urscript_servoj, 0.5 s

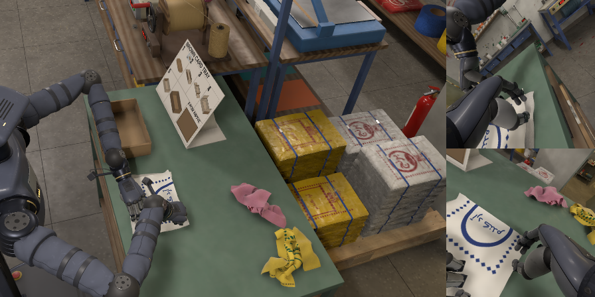R joints 82 50 -91 111 62 -58 66, 534 -127 902, -14 22 -97, 98 15 -11, 17, tips 15 31 124, 23 62 125, 6 63 125, -10 41 66, -21 40 59. L joints 93 30 -119 116 38 -13 44, 419 -58 872, 11 -29 -95, -17 94 -31, 20, tips 15 -30 125, 24 -64 125, 7 -64 125, -10 -40 66, -21 -39 59. Torso joints 658. Base. Camera 226 -1037 2270, 33 62 -72, 93 -36 11
servoj([1.4391, 0.8663, -1.5967, 1.9422, 1.0805, -1.0101, 1.1468]) # right
rq_move(211) # right
set_thumb([0.015, 0.031, 0.124]) # right
set_index([0.023, 0.062, 0.125]) # right
set_middle([0.006, 0.063, 0.125]) # right
set_ring([-0.010, 0.041, 0.066]) # right
set_little([-0.021, 0.040, 0.059]) # right
servoj([1.6265, 0.5297, -2.0788, 2.0274, 0.6620, -0.2245, 0.7607]) # left
rq_move(203) # left
set_thumb([0.015, -0.030, 0.125]) # left
set_index([0.024, -0.064, 0.125]) # left
set_middle([0.007, -0.064, 0.125]) # left
set_ring([-0.010, -0.040, 0.066]) # left
set_little([-0.021, -0.039, 0.059]) # left
set_torso([0.658])
set_base([0.000, 0.000, 0.0000])

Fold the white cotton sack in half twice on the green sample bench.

servoj([1.3117, 1.0667, -1.6084, 2.2203, 0.9673, -0.9031, 1.3000]) # right
rq_move(204) # right
set_thumb([0.015, 0.030, 0.124]) # right
set_index([0.024, 0.064, 0.125]) # right
set_middle([0.006, 0.064, 0.126]) # right
set_ring([-0.010, 0.040, 0.066]) # right
set_little([-0.021, 0.039, 0.059]) # right
servoj([1.6232, 0.5799, -2.1235, 2.0250, 0.6500, -0.1716, 0.7278]) # left
set_thumb([0.015, -0.030, 0.124]) # left
set_index([0.024, -0.064, 0.126]) # left
set_middle([0.006, -0.064, 0.125]) # left
set_little([-0.021, -0.039, 0.060]) # left
